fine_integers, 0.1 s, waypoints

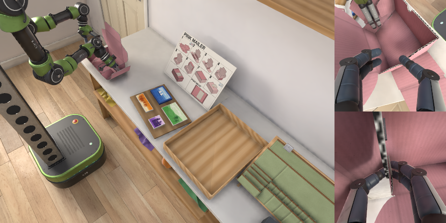R 506 -103 36, 45 9 -89, -2 100 10, 0, tips 0 -9 144, 12 6 147, -12 5 146. L 476 101 108, 14 -71 -69, -65 46 -61, 35, tips 0 27 145, 12 -26 146, -12 -25 147. Base. Camera 9 -1153 1089, 40 45 -80, 77 -63 4
50603,-10321,3572,41,26712,1340,0,0,-878,14350,1151,612,14655,-1152,528,14594,47598,10108,10842,10404,-25472,11618,3523,0,2672,14524,1152,-2599,14621,-1152,-2522,14669,0,0,0

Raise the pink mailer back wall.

50597,-10391,3175,55,26772,1339,44,0,55,14021,1152,-584,14109,-1151,-585,14121,47871,13520,9483,12891,-22898,12572,3565,0,2754,14517,1152,-2588,14627,-1151,-2596,14673,68,37,3
